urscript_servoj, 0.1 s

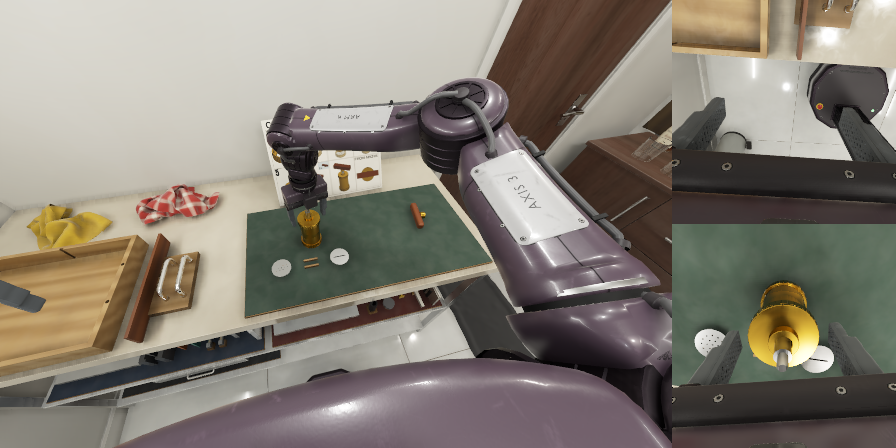R joints 103 4 -115 65 -73 21 136, 570 -24 134, 0 0 -100, 27 -96 0, 83. L joints 16 122 -12 113 -83 31 106, 342 472 292, 0 0 -100, 0 -100 0, 110. Torso joints 805. Base. Head -12 51. Camera 131 -13 633, 61 -13 -78, -21 -98 0
servoj([1.7892, 0.0709, -2.0128, 1.1310, -1.2671, 0.3727, 2.3650]) # right
rq_move(62) # right
servoj([0.2874, 2.1374, -0.2099, 1.9674, -1.4530, 0.5443, 1.8585]) # left
rq_move(0) # left
set_torso([0.805])
set_base([0.000, 0.000, 0.0000])
set_head([-0.2077, 0.8894])

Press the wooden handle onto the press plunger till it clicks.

servoj([1.8615, 0.0700, -2.0389, 1.1602, -1.2675, 0.4375, 2.3840]) # right
servoj([0.2905, 2.1357, -0.2139, 1.9700, -1.4518, 0.5414, 1.8600]) # left
set_torso([0.806])
set_head([-0.2050, 0.8890])
